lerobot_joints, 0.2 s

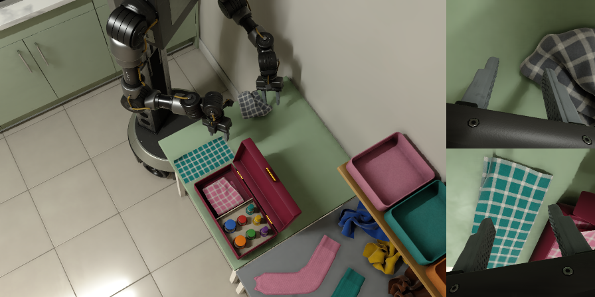R joints -6 7 -12 114 -11 -97 -67, 395 -228 127, 19 -7 -98, 98 1 19, 60. L joints 14 6 -29 80 -30 -58 -20, 510 61 59, 35 -28 -89, -93 -22 -30, 49. Torso joints 944. Base. Camera 714 -936 1753, -16 37 -91, 89 46 3
{"right_j1.pos": -5.8, "right_j2.pos": 6.5, "right_j3.pos": -11.6, "right_j4.pos": 114.1, "right_j5.pos": -10.5, "right_j6.pos": -97.3, "right_j7.pos": -67.1, "right_grip.pos": 55, "left_j1.pos": 13.6, "left_j2.pos": 6.0, "left_j3.pos": -29.2, "left_j4.pos": 79.8, "left_j5.pos": -30.1, "left_j6.pos": -58.0, "left_j7.pos": -19.6, "left_grip.pos": 44, "t1.pos": 944.0, "forward.pos": 0.0, "left.pos": 0.0, "turn_left.pos": 0.0}

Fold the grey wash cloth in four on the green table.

{"right_j1.pos": -5.8, "right_j2.pos": 6.5, "right_j3.pos": -11.6, "right_j4.pos": 114.1, "right_j5.pos": -10.5, "right_j6.pos": -97.3, "right_j7.pos": -67.1, "right_grip.pos": 55, "left_j1.pos": 13.6, "left_j2.pos": 4.6, "left_j3.pos": -24.1, "left_j4.pos": 83.3, "left_j5.pos": -38.9, "left_j6.pos": -66.3, "left_j7.pos": -17.0, "left_grip.pos": 47, "t1.pos": 944.0, "forward.pos": 0.0, "left.pos": 0.0, "turn_left.pos": 0.0}
